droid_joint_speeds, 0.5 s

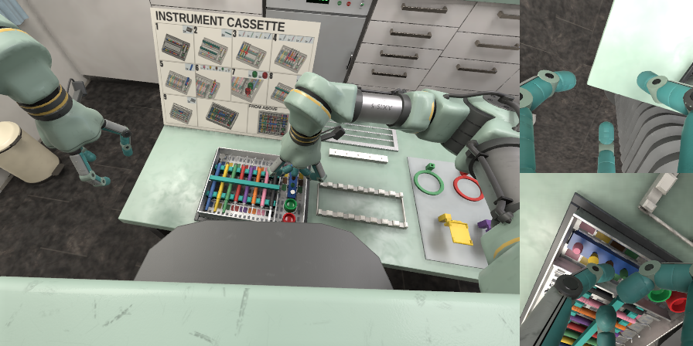R joints 72 26 -84 118 -146 118 56, 405 -75 42, 2 0 -100, -99 11 -2, 10, tips 0 1 146, 17 10 108, -17 9 108. L joints 105 71 -104 130 -119 105 -22, 357 331 143, -1 0 -100, 67 -74 0, 69, tips 0 43 147, 37 -21 147, -37 -21 147. Torso joints 421. Base. Head 2 59. Camera 93 4 556, 51 2 -86, 3 -100 0

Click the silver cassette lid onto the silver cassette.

[0.00, 0.00, 0.00, 0.01, -0.01, 0.00, 0.02, 0.93, 0.000, 0.000, 0.000, 0.000, 0.000, 0.000, 0.000, 0.000, 0.000, 0.00, 0.00, 0.00, 0.00, 0.00, 0.00, 0.00, 0.51, 0.000, 0.000, 0.000, 0.000, 0.000, 0.000, 0.000, 0.000, 0.000, 0.000, 0.000, 0.000, 0.000, 0.00, 0.00]
